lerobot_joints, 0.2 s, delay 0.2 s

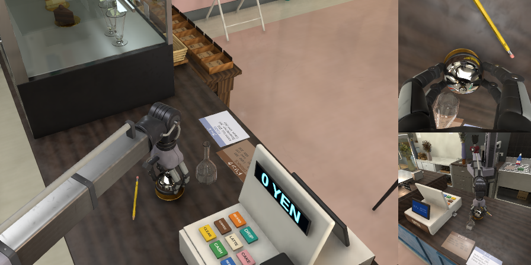R joints -73 188 177 0 -90 -85, 304 806 49, 0 0 -100, -92 38 0, 66, tips 19 -43 147, 18 39 146, -18 38 146, -18 -43 146. Torso joints 740. Camera 645 -31 1036, -21 72 -66, 96 28 1
{"j1.pos": -72.6, "j2.pos": 188.0, "j3.pos": 177.2, "j4.pos": -0.2, "j5.pos": -90.0, "j6.pos": -84.9, "grip.pos": 53, "thumb_x.pos": 18.8, "thumb_y.pos": -43.4, "thumb_z.pos": 146.5, "index_x.pos": 18.4, "index_y.pos": 38.9, "index_z.pos": 146.3, "middle_x.pos": -18.4, "middle_y.pos": 38.0, "middle_z.pos": 146.3, "ring_x.pos": -18.4, "ring_y.pos": -42.6, "ring_z.pos": 146.5, "t1.pos": 740.1}

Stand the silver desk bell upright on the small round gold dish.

{"j1.pos": -72.6, "j2.pos": 188.0, "j3.pos": 177.2, "j4.pos": -0.2, "j5.pos": -90.0, "j6.pos": -84.9, "grip.pos": 41, "thumb_x.pos": 18.5, "thumb_y.pos": -28.6, "thumb_z.pos": 144.9, "index_x.pos": 18.4, "index_y.pos": 13.9, "index_z.pos": 141.3, "middle_x.pos": -18.4, "middle_y.pos": 13.1, "middle_z.pos": 141.3, "ring_x.pos": -18.4, "ring_y.pos": -14.2, "ring_z.pos": 141.6, "t1.pos": 735.2}
